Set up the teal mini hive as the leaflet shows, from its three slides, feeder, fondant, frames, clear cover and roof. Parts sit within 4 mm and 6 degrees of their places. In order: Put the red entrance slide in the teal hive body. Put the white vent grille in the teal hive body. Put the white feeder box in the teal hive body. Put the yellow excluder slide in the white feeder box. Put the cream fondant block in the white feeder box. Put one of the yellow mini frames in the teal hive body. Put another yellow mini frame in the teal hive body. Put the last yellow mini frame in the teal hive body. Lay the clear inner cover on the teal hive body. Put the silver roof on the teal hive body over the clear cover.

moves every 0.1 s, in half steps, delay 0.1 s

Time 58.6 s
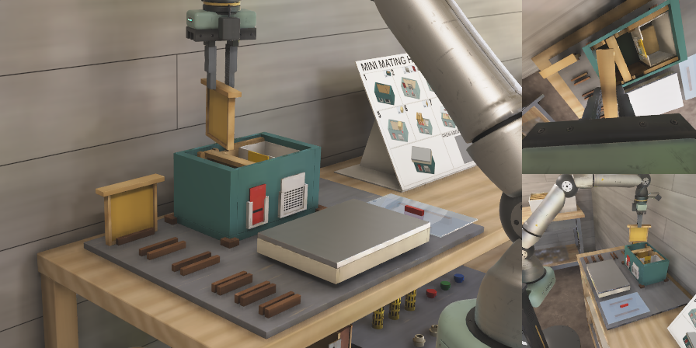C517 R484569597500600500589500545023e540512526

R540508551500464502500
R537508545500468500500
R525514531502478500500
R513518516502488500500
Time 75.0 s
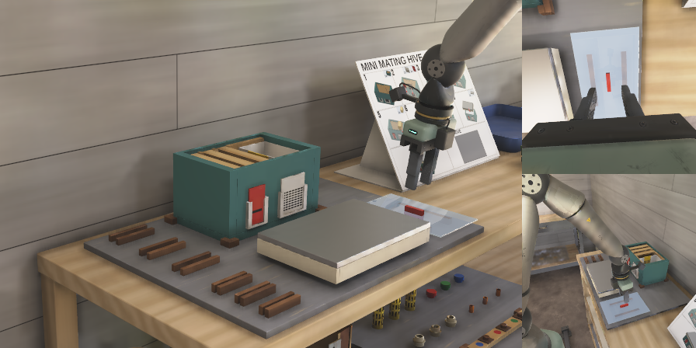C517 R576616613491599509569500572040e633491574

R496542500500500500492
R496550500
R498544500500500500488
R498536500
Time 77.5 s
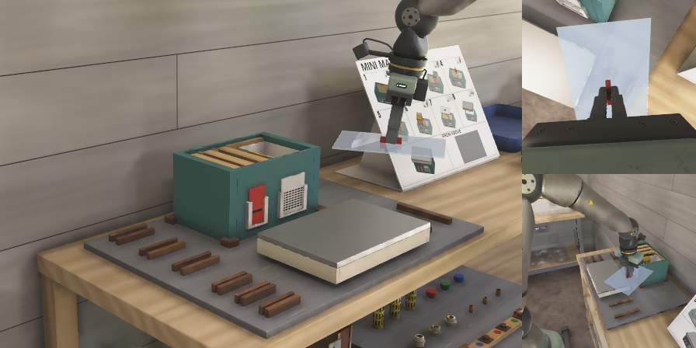C517 R561593612488599503520500598007e637490575

R434460498500462500500
R418474499500464500500
R406490499500464500500
R402504499500464500500
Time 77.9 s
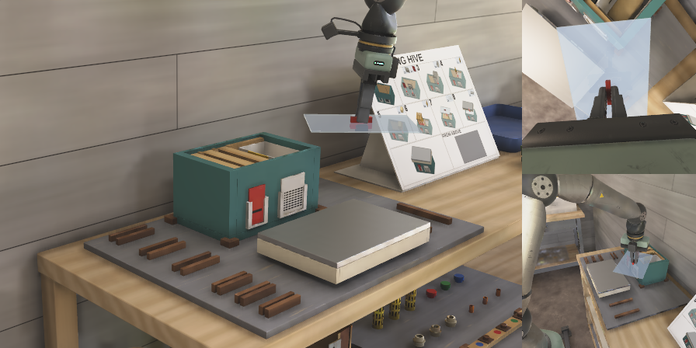C517 R545585612488599499492500600007e631493578

R408510499500464502500
R418510499500464502500
R422510499500464502500
R418514497500464502500
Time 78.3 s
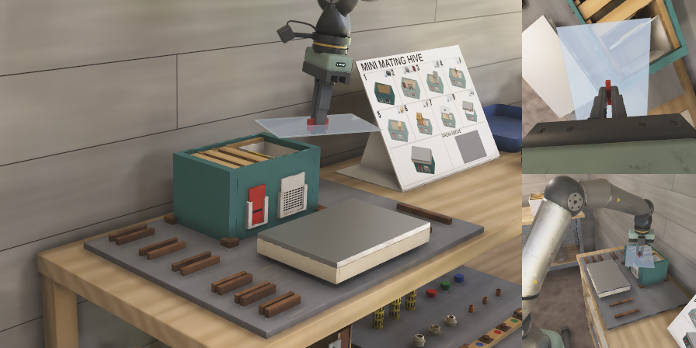C517 R525587612489599496464500593007e615503584

R414516499500464500500
R412514499500464500500
R414514499500466502500
R424514498500468502500
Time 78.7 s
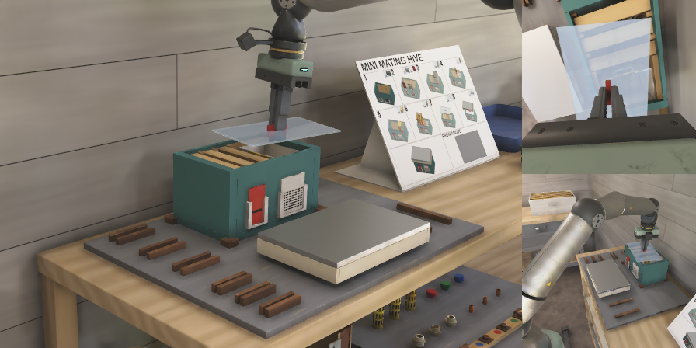C517 R506591612491599492440501580007e599519589

R448518500500478502500
R472520501500490502500
R488512500500496502500
R494504500502498500500
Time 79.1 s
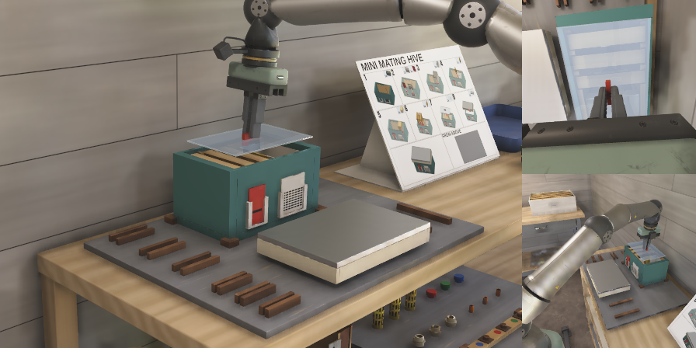C517 R497595611492599491429500570007e588535591

hold
R500500500500500500500
hold
hold
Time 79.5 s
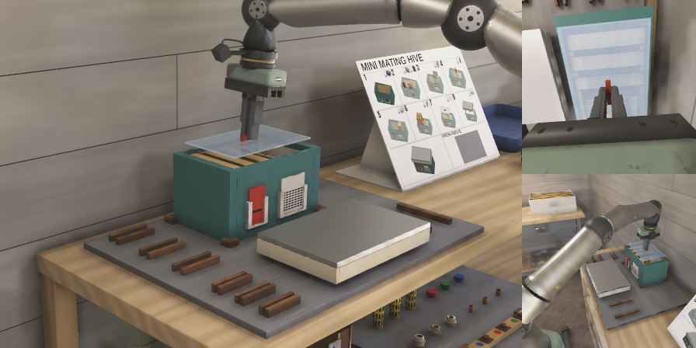C517 R496595611492599492429500570007e588536591

R500510500
R502520502
R500520502
R500514502
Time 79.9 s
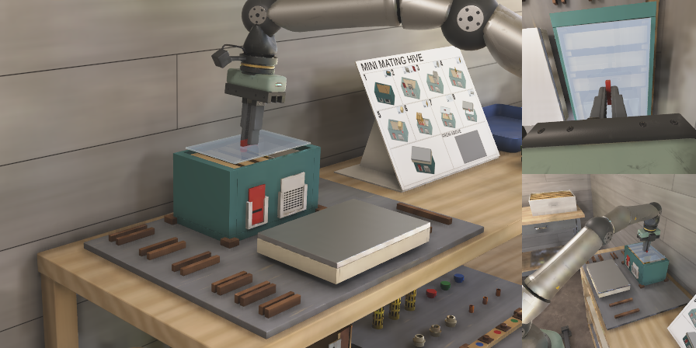C517 R496598612492599491429500570007e588536591

R500514500
R500512500
R500506500
hold
